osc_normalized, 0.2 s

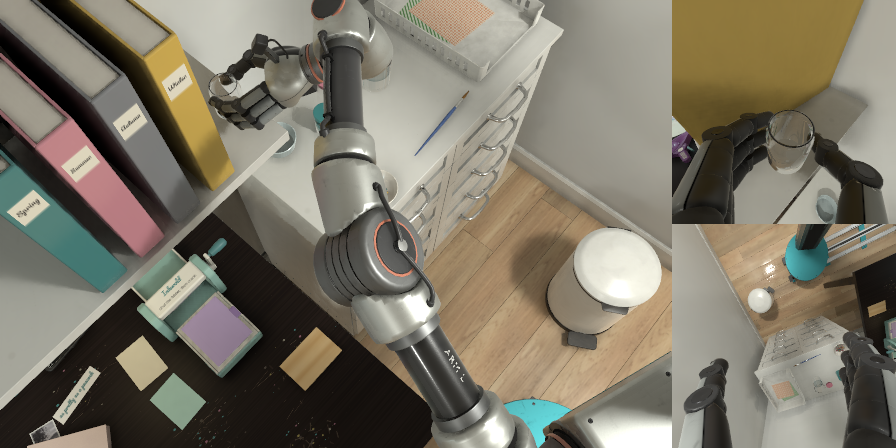R 406 -262 623, 0 0 -100, 0 100 0, 126, tips 0 -75 145, 23 74 147, 0 74 147, -23 74 147. L 780 345 480, 39 82 -41, 90 -43 0, 41, tips 0 36 145, 23 -19 147, 0 -23 147, -23 -24 146. Base. Camera 159 429 1293, 38 -14 -91, -47 -88 -6

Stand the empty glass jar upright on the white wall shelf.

[0.000, 0.000, 0.000, 0.000, 0.000, 0.000, -1.00, 0.000, 0.000, 0.000, 0.000, 0.000, 0.000, 0.000, 0.000, 0.000, 0.000, 0.000, 0.000, 0.009, 0.061, -0.054, 0.000, 0.000, 0.000, 0.57, 0.000, 0.000, 0.000, 0.000, 0.000, 0.000, 0.000, 0.000, 0.000, 0.000, 0.000, 0.000, 0.000, 0.000, 0.000]
